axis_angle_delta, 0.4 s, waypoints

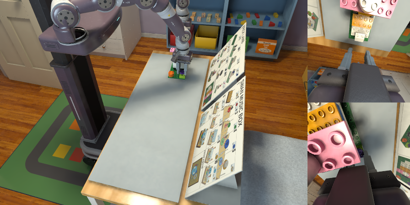R 478 76 59, 0 0 -100, 100 -9 0, 31. L 437 259 144, -1 0 -100, -100 -4 1, 39. Base. Camera 674 -967 873, -24 67 -70, 96 28 -6

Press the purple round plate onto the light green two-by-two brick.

right position: -0.1 0.0 -0.5; rotation: -0.03 0.04 -1.00 2.0; gripper: 2.1
left position: 0.0 0.0 0.0; rotation: 0.97 0.24 0.01 0.1
base: 0.0 0.0 0.0
